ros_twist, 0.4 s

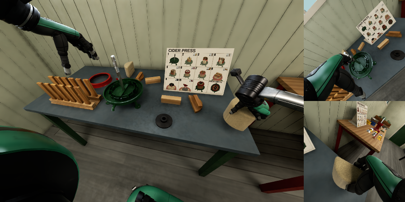R 586 -204 119, 19 8 -98, 41 -91 0, 51, tips 17 9 125, 21 75 125, 4 74 125, -12 73 122, -27 73 109. L 378 402 375, 0 0 -100, -100 0 0, 96, tips 15 12 123, 21 -106 124, 4 -106 125, -13 -107 122, -28 -104 102. Base. Camera 155 35 517, 64 32 -70, 39 -92 -7

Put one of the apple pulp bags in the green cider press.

right_twist: {linear: {x: 0.002, y: -0.001, z: 0.007}, angular: {x: 0.00, y: 0.00, z: 0.00}}
right_gripper: {position: 0.036}
right_thumb: {thumb_x: -0.006, thumb_y: 0.001, thumb_z: 0.000}
right_index: {index_x: 0.000, index_y: 0.000, index_z: 0.000}
right_middle: {middle_x: 0.000, middle_y: 0.000, middle_z: 0.000}
right_ring: {ring_x: 0.000, ring_y: 0.000, ring_z: 0.000}
right_little: {little_x: 0.000, little_y: 0.000, little_z: 0.000}
left_twist: {linear: {x: 0.000, y: 0.000, z: 0.000}, angular: {x: 0.00, y: 0.00, z: 0.00}}
left_gripper: {position: 0.096}
left_thumb: {thumb_x: 0.000, thumb_y: 0.000, thumb_z: 0.000}
left_index: {index_x: 0.000, index_y: 0.000, index_z: 0.000}
left_middle: {middle_x: 0.000, middle_y: 0.000, middle_z: 0.000}
left_ring: {ring_x: 0.000, ring_y: 0.000, ring_z: 0.000}
left_little: {little_x: 0.000, little_y: 0.000, little_z: 0.000}
cmd_vel: {linear: {x: 0.000, y: 0.000}, angular: {z: 0.000}}
